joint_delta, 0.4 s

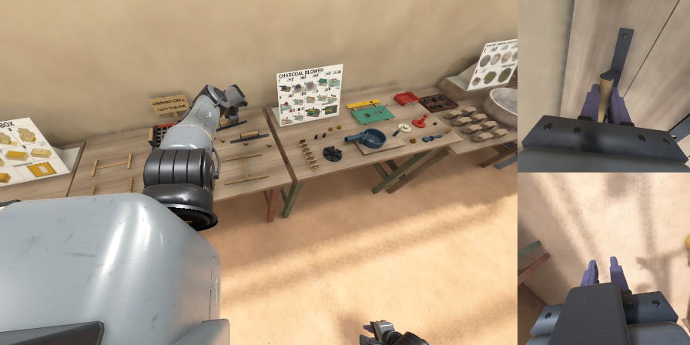R joints 58 10 -79 42 -68 -24 114, 554 -129 780, 0 0 -100, 0 -100 0, 24. L joints -6 79 -44 29 -39 11 -110, 71 940 866, -14 40 -91, 30 -86 -42, 19. Torso joints 499. Base. Head 85 58. Camera 166 69 1618, 5 53 -85, 100 -9 0

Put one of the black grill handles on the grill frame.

R500499500499500500500500 L465517517525506505521481 B500500500
